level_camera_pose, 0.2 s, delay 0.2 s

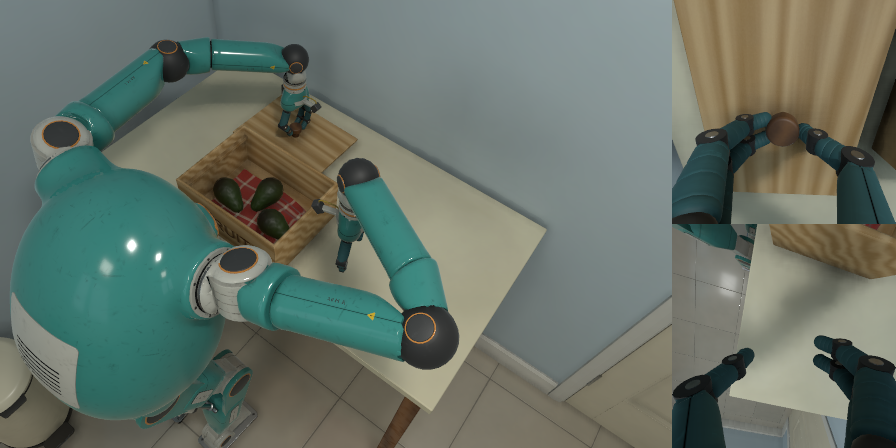R 81 943 588, 0 100 0, 30 -1 95, 65, tips 0 -42 145, 12 41 146, -12 41 146. L -53 1088 1082, 0 100 0, -63 0 -78, 26, tips 0 22 145, 12 -21 147, -12 -21 147. Base. Camera 1135, 5 82 57, 100 -6 0
R520736397500600500530499595065t500500500i500500500m500500500 L487772520500600500437500422026t500500500i500500500m500500500 B500500500

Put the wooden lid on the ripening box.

R520736397500600500530499595066 L487764520500600500437500422011t500475489i500519493m500518493
